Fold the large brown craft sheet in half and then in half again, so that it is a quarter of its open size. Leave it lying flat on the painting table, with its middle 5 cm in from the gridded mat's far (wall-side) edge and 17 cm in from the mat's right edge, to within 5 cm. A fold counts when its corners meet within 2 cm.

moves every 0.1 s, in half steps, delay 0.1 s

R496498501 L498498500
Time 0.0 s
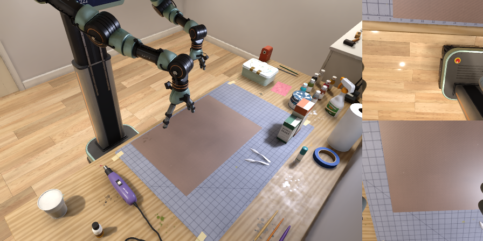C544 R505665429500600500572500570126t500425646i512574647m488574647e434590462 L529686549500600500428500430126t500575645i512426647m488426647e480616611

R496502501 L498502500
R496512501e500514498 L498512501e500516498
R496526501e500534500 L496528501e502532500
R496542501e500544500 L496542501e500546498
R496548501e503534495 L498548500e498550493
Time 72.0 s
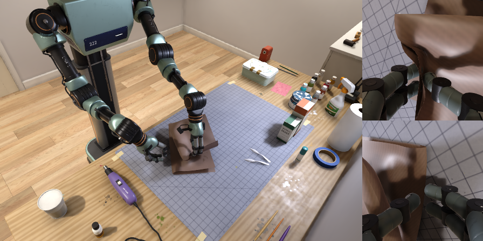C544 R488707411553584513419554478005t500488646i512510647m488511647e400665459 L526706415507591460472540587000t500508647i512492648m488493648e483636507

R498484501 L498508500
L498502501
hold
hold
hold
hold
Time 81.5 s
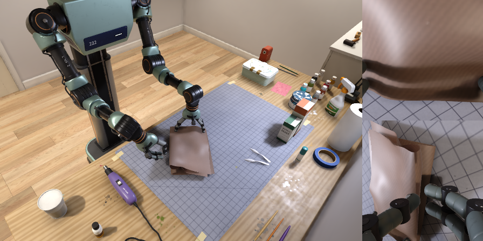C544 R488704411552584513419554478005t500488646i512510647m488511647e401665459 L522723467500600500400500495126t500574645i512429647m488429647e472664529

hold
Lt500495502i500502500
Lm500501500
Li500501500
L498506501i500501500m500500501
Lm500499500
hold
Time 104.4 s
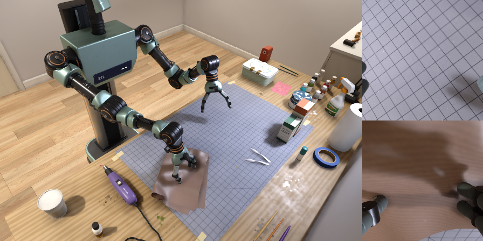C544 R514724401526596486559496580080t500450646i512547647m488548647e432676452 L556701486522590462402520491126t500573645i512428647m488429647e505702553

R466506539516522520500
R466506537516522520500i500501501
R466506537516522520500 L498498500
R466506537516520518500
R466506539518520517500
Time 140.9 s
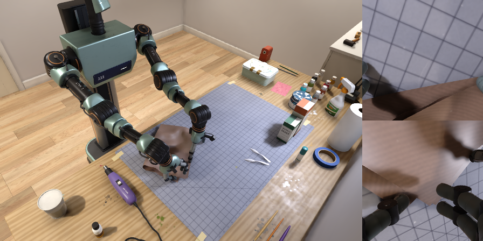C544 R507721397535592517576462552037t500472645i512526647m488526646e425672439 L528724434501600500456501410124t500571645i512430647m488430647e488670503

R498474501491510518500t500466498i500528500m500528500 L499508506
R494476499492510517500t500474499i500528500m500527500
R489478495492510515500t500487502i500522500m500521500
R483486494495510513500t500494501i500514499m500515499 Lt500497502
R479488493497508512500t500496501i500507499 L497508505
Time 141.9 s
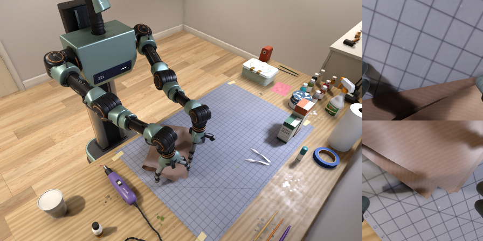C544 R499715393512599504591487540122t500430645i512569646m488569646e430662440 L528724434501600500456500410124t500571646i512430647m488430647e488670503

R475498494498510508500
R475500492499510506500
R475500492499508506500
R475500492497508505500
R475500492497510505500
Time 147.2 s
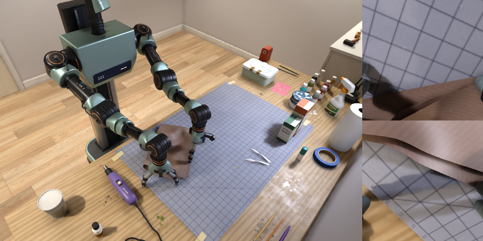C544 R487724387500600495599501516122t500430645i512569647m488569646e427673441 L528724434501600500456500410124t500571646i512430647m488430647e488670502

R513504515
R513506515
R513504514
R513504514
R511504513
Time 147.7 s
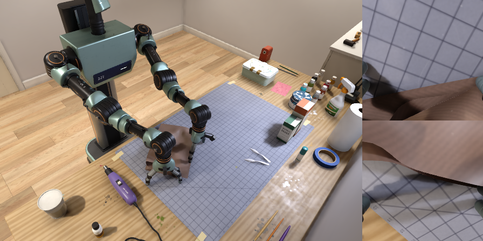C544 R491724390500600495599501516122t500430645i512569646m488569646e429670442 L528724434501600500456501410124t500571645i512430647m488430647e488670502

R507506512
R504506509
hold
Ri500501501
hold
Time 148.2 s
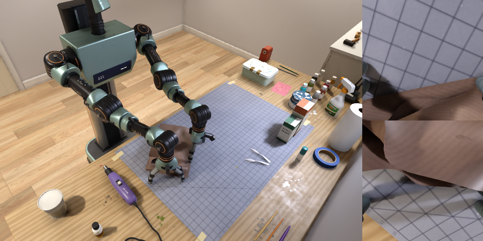C544 R494724391500600495599501516122t500430645i512568647m488569646e430667442 L528724434501600500456501410124t500571645i512430647m488430647e488670502

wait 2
R498508508
R498508510i500502499
R497508512
R497508512
hold
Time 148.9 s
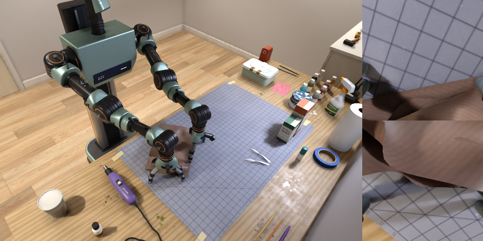C544 R494724392500600494599501516122t500430645i512569647m488569646e430668443 L528724434501600500456501410124t500571646i512430647m488430647e488670502

hold
L499502506
L498496508
Ri500501500 L498486508
L500476510t500499500
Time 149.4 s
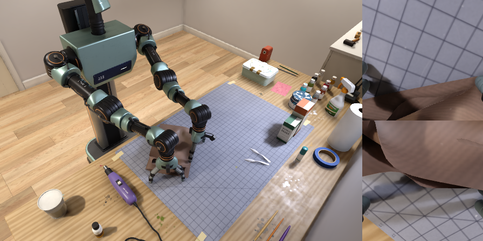C544 R494724392500600495599501516123t500430645i512570646m488569646e430669443 L528724434501600501457502410123t500570646i512430647m488430647e488670502

L501466511t500501500
L503464513
Ri500499500 L503466513
Ri500498501 L501476513
hold
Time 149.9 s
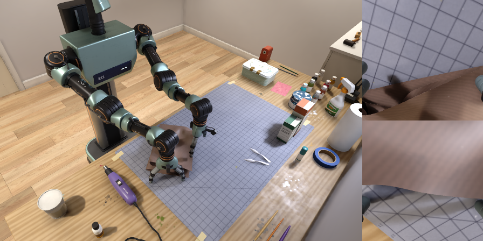C544 R494724392500600495599501516123t500430645i512571646m488569646e430669443 L529716437501600502457503410124t500571646i512430647m488430647e487671503

hold
Ri500497501
L499498504
hold
Ri500497501
hold
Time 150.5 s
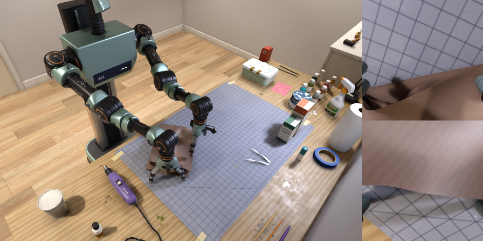C544 R494724392500600495599501516123t500430645i512570646m488569646e430669443 L529715437501600502457503410124t500571646i512430647m488430647e487671503

Ri500496502
L498500500
hold
Ri500495502
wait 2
L489466493486500507500
R494508507 L479436486474500514500
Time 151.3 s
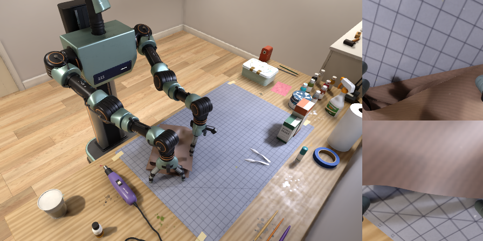C544 R494724392500600495599501516123t500430645i512570647m488569646e430669443 L529715437501600502457503410124t500571646i512430647m488430647e487671503

R494508507 L462436480469496517500
Ri500495501 L447456474471492518500
L442476469472492520500
L450490469474492522500
L465504477476494521500
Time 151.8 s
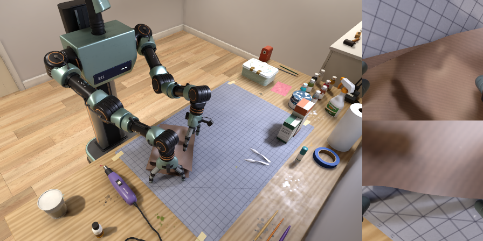C544 R494724392501600495599500516122t500430645i512569646m488569646e430669443 L519703430488597477462474411124t500571646i512430647m488430647e485678504

L480514489477496517500
L491524502483494510500
Ri500495502 L497530514491494504500
Ri500495502 L502532527496494499500
L505528536497496497500
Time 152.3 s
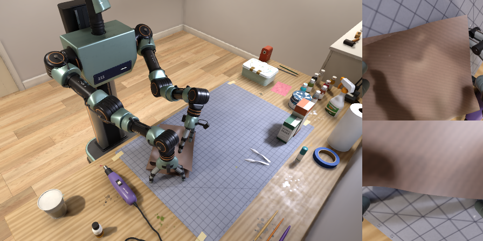C544 R494724393500600495599500516122t500430645i512569646m488569646e430669443 L513707428478589461471456415124t500571646i512430647m488430647e482687509

L507522545497494495500
Ri500494502 L508516549497494495500
L507510553499494494500
L508508551499494494500
L505506536i500495498
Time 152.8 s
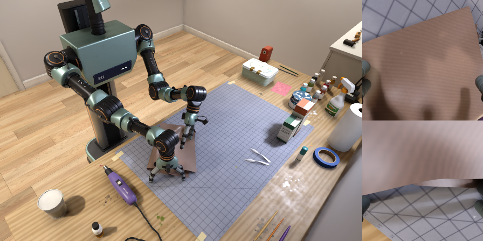C544 R494724393501600495599500516122t500430645i512569646m488569646e430669443 L515712439484589457474454415120t500571646i512434648m488432648e478698517

Li500492498m500495498
Li500491497m500494497
Li500492497
Li500495498m500495498
hold
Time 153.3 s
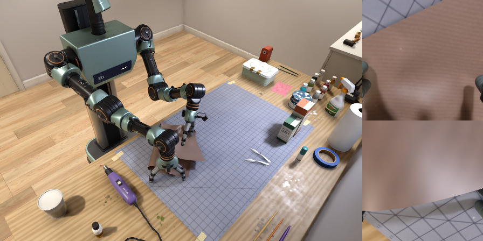C544 R495724393501600495599500517122t500430645i512569646m488569646e430669443 L516713443486589457474455415123t500571646i512430647m488431646e478701519

hold
Ri500494503
Li500499500
Lm500498500
hold
Li500500499
Li500501500m500499500
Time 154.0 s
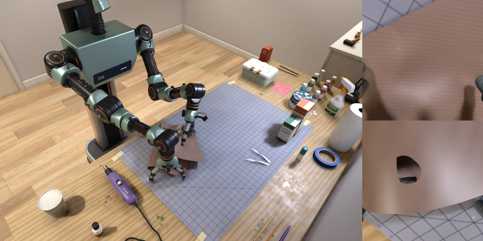C544 R494724393501600495599500517122t500430645i512569647m488569646e430669443 L516713443486589457474455415125t500571646i512428646m488429646e478701519

Ri500494501
hold
hold
Li500501500
Lm500498499
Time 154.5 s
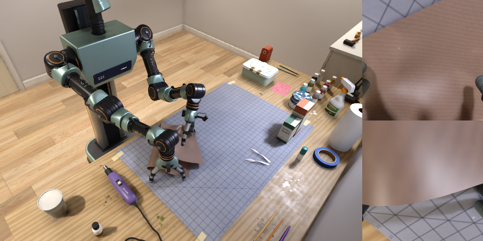C544 R495724393501600495599500517122t500430645i512569647m488569646e430669443 L516713443486589457474455415124t500571646i512429646m488430647e478701519

hold
L499500498
L499500489500500502500
L495498478501502504500
L494498466501504504500
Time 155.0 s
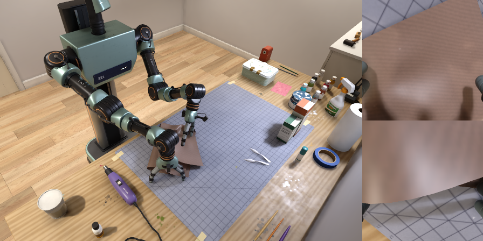C544 R495724393501600495599500516122t500430645i512569646m488569646e430669443 L516713442485589457475455415124t500571646i512430646m488430647e478700519

L490496458501506504500m500499499
L488496456503506505500m500501500
L488494458501504504500
L490496465501502502500
L492496473501502502500
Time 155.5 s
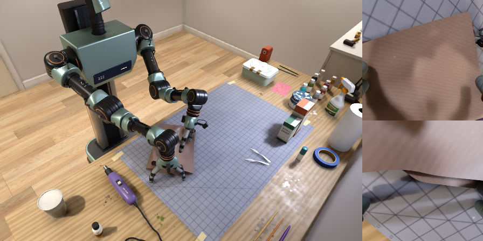C544 R495724393501600495599500517122t500430645i512569646m488569646e430669443 L513713432479589460473455415124t500571646i512430646m488429646e480693513

L495496486
hold
hold
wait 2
L500500500
L500500498
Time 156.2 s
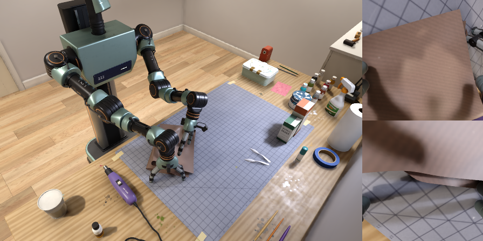C544 R495724393501600495599500517122t500430645i512569646m488569646e430669443 L512712428478589460473455415124t500571646i512430646m488429646e481690510

hold
hold
hold
L500504502499502498500
L498510501497502495500
L494514499497502495500
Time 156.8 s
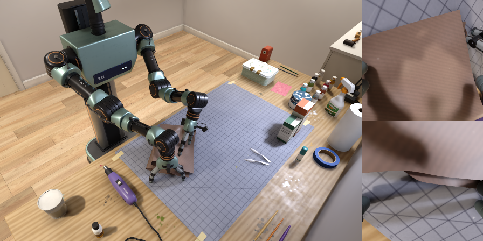C544 R495724393501600495599500517122t500430645i512569646m488569646e430669443 L513713428478589460472455415124t500571646i512430646m488429646e481690510

L491510496499504498500
L489504493497504497500
Ri500495503 L488500489495504497500
L486500488497504497500
L488500489
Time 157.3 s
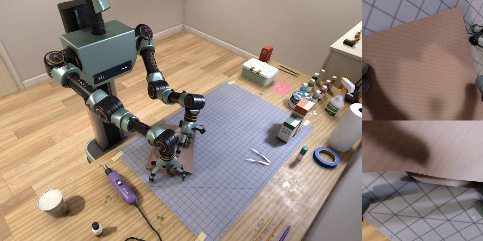C544 R495724393501600495599500517122t500430645i512569647m488569646e430669443 L511715427480588458468454417124t500571646i512430646m488429646e478692511

L493500494498502500500
hold
Ri500494501
hold
hold
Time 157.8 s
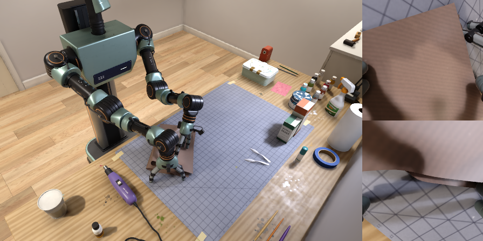C544 R495724393501600495599500517122t500430645i512569647m488569646e430669443 L509715425480588457466453419124t500571646i512430646m488429646e477692510

hold
L498500500502500500500
L498502500503504503500
L498502500505506505500
L500502500507506506500
L500502500507506506500
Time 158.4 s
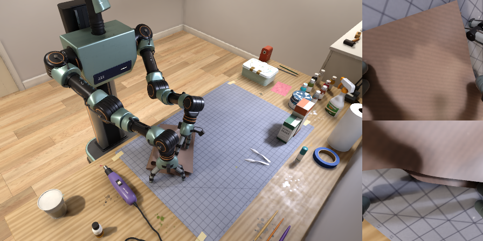C544 R494724393501600495599500517122t500430645i512569647m488569646e430669443 L509716425477589460465454418124t500571646i512430646m488430646e478690510

L500502498
L499502498i500500501
L496502493
L494502490i500500501
L495502488
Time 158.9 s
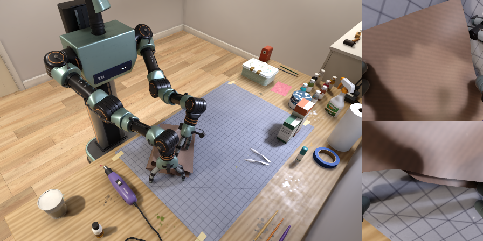C544 R494724393501600495599500516122t500430645i512569647m488569646e430669443 L509716424474589463464456418124t500571646i512429646m488430646e480687508

L495502488
L495502488
L496502491i500503501
L497502495
Li500504501
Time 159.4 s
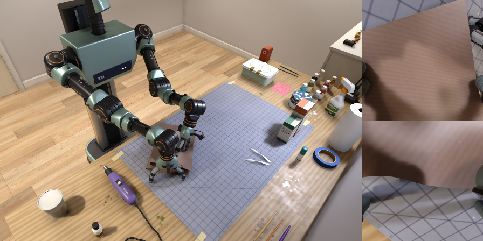C544 R494724393501600495599500516122t500430645i512569647m488569646e430669443 L508716421475590464464456417125t500571646i512428646m488430646e480685507

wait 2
Li500503501
hold
L498502500
L498504500
L498506500
L498508500
hold
L498508500
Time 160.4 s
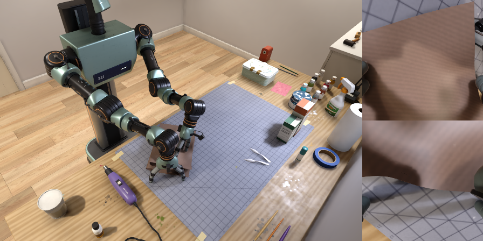C544 R494724393501600495599500516122t500430645i512569647m488569646e430669443 L508716421475590464464457417123t500571646i512431647m488430646e480685507

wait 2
R494500501 Li500501500
R494492499
R493482494i500494501
R494474492i500497500
R494468490498500500500i500502499 Li500500501
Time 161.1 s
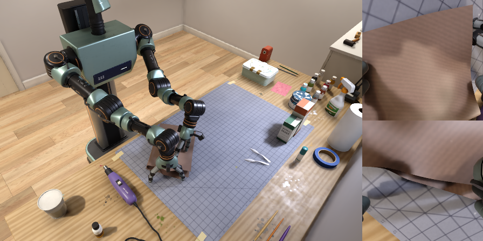C544 R494722392499600495599502516119t500430645i512563648m488569646e430668443 L508717421475590464464457417123t500571646i512431646m488430646e480685507

R497468489i500505499
R496476491i500505499
R497482497i500504499
R498490501
hold
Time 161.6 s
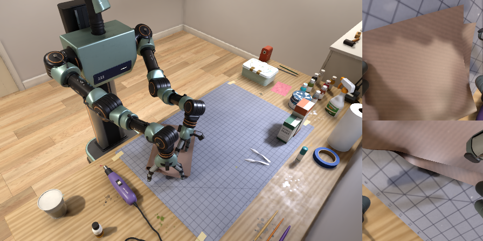C544 R493716390499600494599502516122t500430645i512568647m488569646e430665441 L508716421475590464464457417123t500571646i512430647m488430646e480685507

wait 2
Lt500496500
Lt500482504
Lt500480504
Lt500481503
Lt500486501
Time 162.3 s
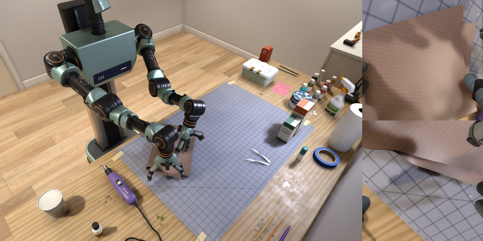C544 R493716390499600494599502516122t500430645i512569646m488569646e430664441 L508716421475590464464457417107t500555649i512431647m488430646e480685507

Lt500490499
Lt500491499
Lt500492498
Lt500492498
Lt500492497
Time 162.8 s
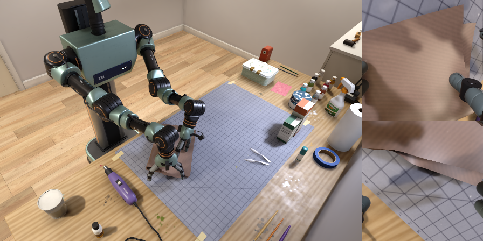C544 R493716390499600494599502516122t500430645i512569646m488569646e430664441 L508716421475590464464457417092t500539648i512431647m488430646e480685507

Lt500492497
Lt500494497
Ri500505500
Ri500513496
Ri500513495
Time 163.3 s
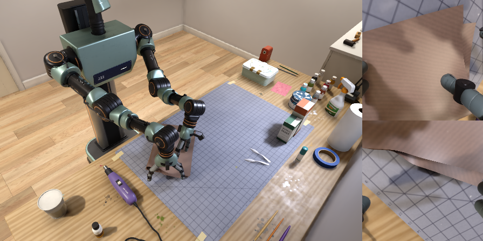C544 R493716390499600494599502516123t500430645i512572646m488569646e430664441 L508716421475590464464457417082t500529645i512431647m488430646e480685507

Ri500513494 Lt500501500
Ri500510495 Lt500501501
hold
hold
hold
hold
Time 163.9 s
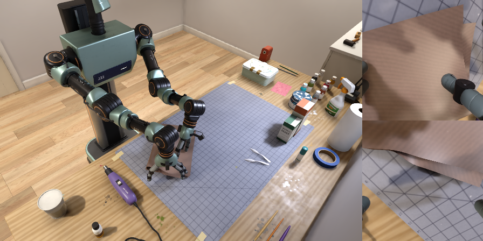C544 R493716390499600494599502516126t500430645i512588639m488569646e430664441 L508716421475590464464457417083t500530645i512431647m488430646e480685507

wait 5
R492502508502494500500
R486504513506488501500
R484510515508486502500
R486514513506486501500
R489522512504490501500
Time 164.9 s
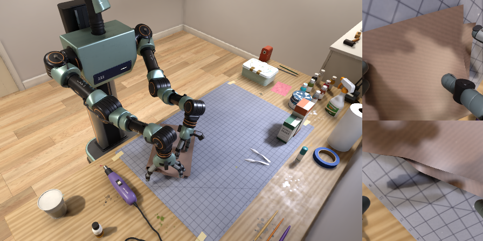C544 R491717392499600498597502524126t500430645i512588639m488569646e429668442 L508716421475590464464457417083t500530645i512430647m488430646e480685507

R494524507504494501500
R497524503
R498520501
R497516503
R500510502
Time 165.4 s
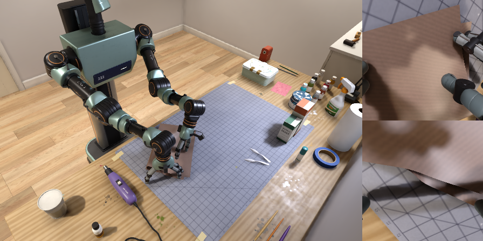C544 R490723393498600500596502528126t500430645i512588639m488569646e428671442 L508716421475590464464457417083t500530645i512430647m488430646e480685507

R500504502
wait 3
R498502501
R498504501
hold
hold
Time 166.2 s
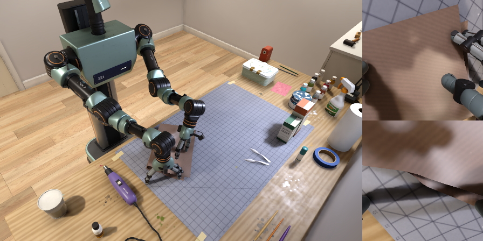C544 R490724393499600500596501528126t500430645i512588639m488569646e428672442 L508716421475590464464457417083t500530645i512430647m488430646e480685507

hold
R501502504
R505504505
R508504508
R509504513
R513504515
R513504515
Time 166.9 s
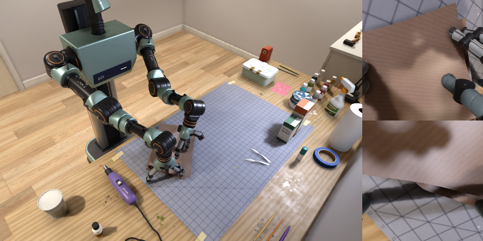C544 R492724394499600500596501528126t500430645i512588639m488569646e429670442 L508716421475590464464457417083t500530645i512430647m488430646e480685507

R511504513 L498508500
R509504513
R505504512
hold
hold
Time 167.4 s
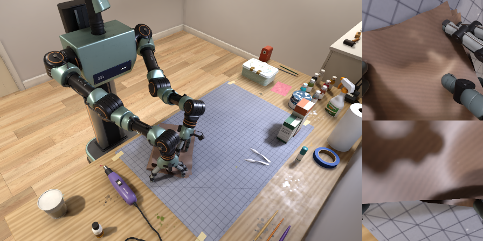C544 R495724396500600500596501527126t500430645i512589639m488567647e431666443 L508716421475590464464457417083t500530645i512430647m488430646e480685506

hold
hold
hold
Ri500488507
hold
Ri500489506
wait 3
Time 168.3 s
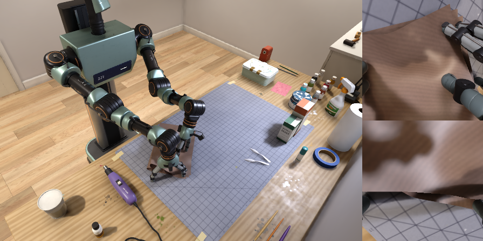C544 R495724396500600500596500527126t500430645i512583643m488567647e431666443 L508716421475590464464457417083t500530645i512430647m488430646e480685506

hold
hold
hold
hold
hold
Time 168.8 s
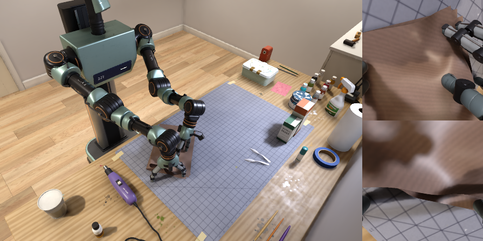C544 R495724396500600500596500527126t500430645i512580644m488567647e431666443 L508716421475590464464457417083t500530645i512430647m488430646e480685506

hold
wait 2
R497508505494498501500
R496510507488500499500
R496510509486500499500
R496512507485500501500
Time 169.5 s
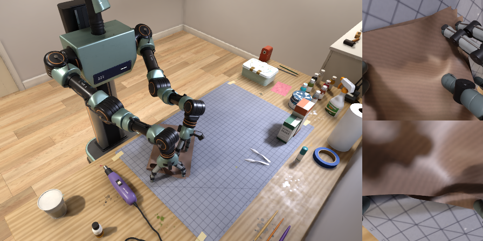C544 R495724396502600494596500527126t500430645i512580644m488568647e430672445 L508716421475590464464457417083t500530645i512430647m488430646e480685506

R497512505491500502500
hold
hold
hold
L500494502
L503482505495502505500
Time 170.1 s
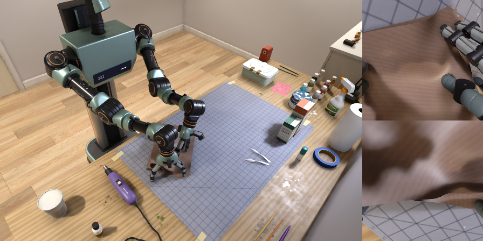C544 R495725396503599489596500527126t500430645i512580644m488568647e429678449 L508716421475590464464457417083t500530645i512430647m488430646e480685506

L505472503495500505500
L507474506498496501500
L508486508498494500500
L509500513498494500500
L512508519499494498500
